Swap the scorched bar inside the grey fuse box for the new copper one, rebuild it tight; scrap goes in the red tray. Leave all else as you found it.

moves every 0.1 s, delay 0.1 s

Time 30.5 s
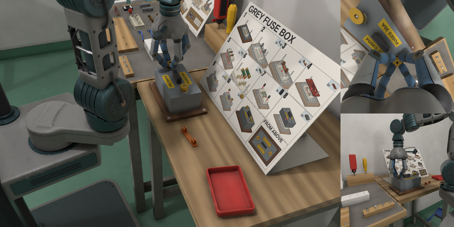C541 R497633466500600500446500584019t500481656i519500656m500519656r481500656e455556409

R501499501500441500500
R501499501500441500500
R501499500501441500500
R501499500501441500500
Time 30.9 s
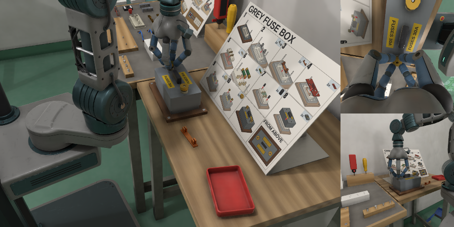C541 R497633466500600500400500503019t500481656i519500656m500519656r481500656e457556408

R501499500500445499500
R501499500500465499500
R501499500500487500500
hold
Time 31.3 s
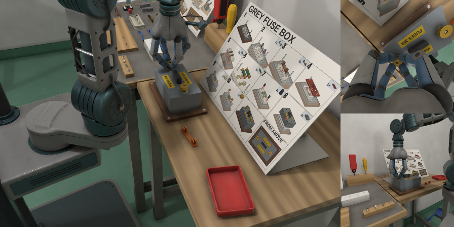C541 R497633466500600500412500452019t500481656i519500656m500519656r481500656e457556408

hold
R500497500500504500500t500504498i492500496m500493496r507500496
R500495500500511500500t500499500i499500500m500500499r499500500
R501493501501529500500t500498500i502500500m500502500r498500500
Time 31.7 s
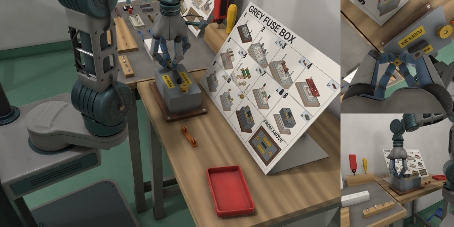C541 R497632466500600500411500455020t500481656i519500656m500520656r480500656e457556408

R501493501501547499500
R500497500500556500500t500499500
R500500499499558501500t500498501i503500501m500502501r498500501e501501500
R500501499500558500500t500497501i503500501m500503501r497500501
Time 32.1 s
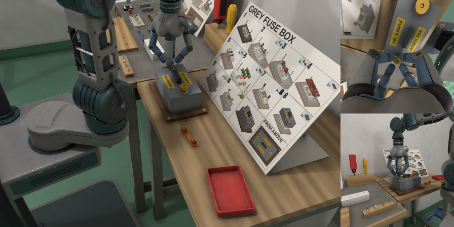C541 R498630466500600500405500531023t500479656i521500656m500521656r479500656e456556408

R500501500500558500500t500497502i503500501
R499500501500557500500i503500501
R500500500500557501500t500499501m500502501
R500500500500557500500t500499500
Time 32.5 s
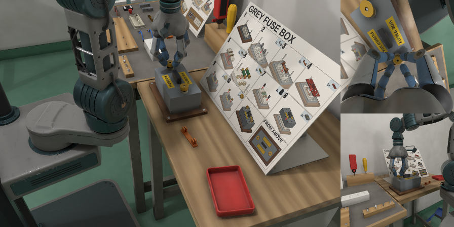C541 R497631466501600500459500591029t500476658i524500658m500524657r476500657e455556408

R500500500500558500500
R500500500500558500500
R500500500500557500500
R500500500500557500500
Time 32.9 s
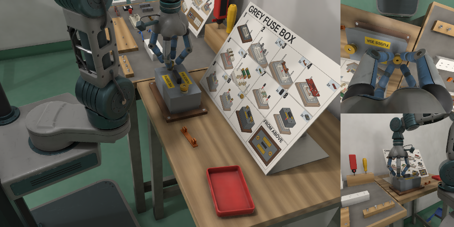C541 R498631466501600500541500591030t500475657i524500658m500525658r476500657e454557410

R500500500500557500500e498500501
R500500500501557500500
R500500500501558500500
R500501500500558500500
